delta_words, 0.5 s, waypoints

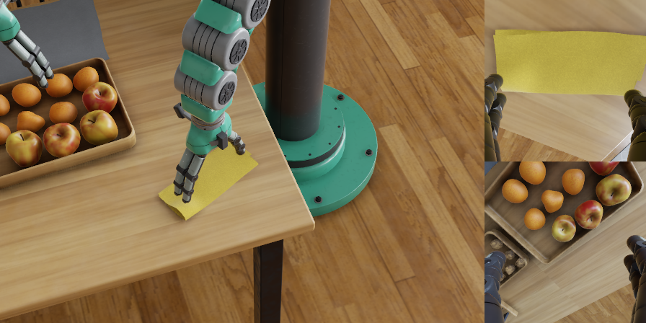R -440 1026 1031, 0 100 0, 96 0 -28, 126, tips 0 -75 146, 12 74 147, -12 74 147. L -79 1206 935, 0 100 0, 72 0 70, 126, tips 0 75 145, 12 -74 146, -12 -74 147. Camera 1259, -1 78 62, 100 2 0

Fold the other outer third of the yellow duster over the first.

R right 0 L left 5 up 21 away 10 tipaway 0t500501500i500500501
